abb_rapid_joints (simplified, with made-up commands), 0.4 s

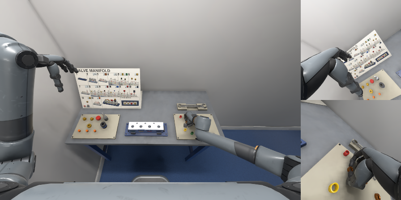R joints 15 56 -62 92 1 -35 77, 510 -273 2, 0 0 -100, 100 0 0, 5, tips 17 29 108, 25 59 110, 6 44 75, -13 41 67. L joints 16 43 15 132 46 -109 22, 491 356 437, 0 0 -100, -100 0 0, 96, tips 17 13 122, 29 -106 123, 6 -107 125, -18 -107 121. Torso joints 868. Base. Head 0 52. Camera 126 0 752, 62 0 -78, 0 -100 0
T_ROB_R: MoveAbsJ [14.7,55.7,-61.6,91.7,1.3,-35.3,76.9], v10, fine, tool0;
T_ROB_R: g_MoveTo 5.4;
T_ROB_R: Set_thumb [17.0,29.5,107.8];
T_ROB_R: Set_index [25.0,59.0,109.6];
T_ROB_R: Set_middle [5.6,43.8,75.0];
T_ROB_R: Set_ring [-13.1,40.6,66.8];
T_ROB_L: MoveAbsJ [15.6,42.6,15.4,131.9,45.6,-108.8,22.1], v10, fine, tool0;
T_ROB_L: g_MoveTo 96.0;
T_ROB_L: Set_thumb [16.8,12.6,122.0];
T_ROB_L: Set_index [29.1,-106.0,123.5];
T_ROB_L: Set_middle [5.6,-106.9,124.6];
T_ROB_L: Set_ring [-18.0,-107.0,121.0];
Set_torso [867.9];
Set_base [0.0,0.0,0.0];
Set_head [0.0,51.6];

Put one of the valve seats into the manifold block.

T_ROB_R: g_MoveTo 0.0;
T_ROB_R: Set_thumb [18.0,40.2,102.9];
T_ROB_R: Set_index [24.0,48.3,103.7];
T_ROB_R: Set_middle [5.6,43.9,69.7];
T_ROB_R: Set_ring [-13.2,40.6,61.6];
Set_head [0.1,51.5];
